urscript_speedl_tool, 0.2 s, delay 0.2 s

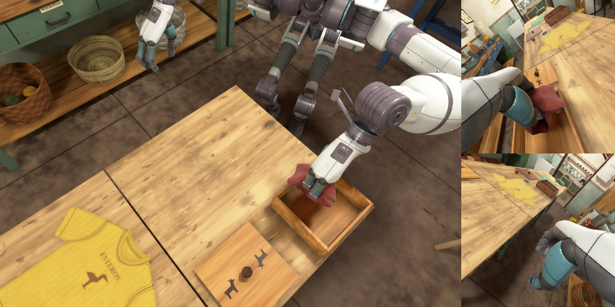R -196 693 747, 0 100 0, -63 0 -78, 60, tips 21 18 153, 30 98 155, 6 98 154. L 248 711 326, -1 100 -2, 64 2 77, 5, tips 25 -48 151, 29 -74 154, 6 -73 153. Camera 855, 3 87 50, 100 -4 0

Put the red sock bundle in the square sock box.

speedl(in_tool([0.001, 0.000, 0.000, 0.00, 0.00, 0.00]), a=5) # right
rq_move(125) # right
set_thumb([0.000, 0.000, 0.000]) # right
set_index([0.000, 0.000, 0.000]) # right
set_middle([0.000, 0.000, 0.000]) # right
speedl(in_tool([-0.054, 0.022, 0.055, 0.00, 0.00, 0.24]), a=5) # left
rq_move(255) # left
set_thumb([0.000, 0.000, 0.000]) # left
set_index([0.000, 0.000, 0.000]) # left
set_middle([0.000, 0.000, 0.000]) # left
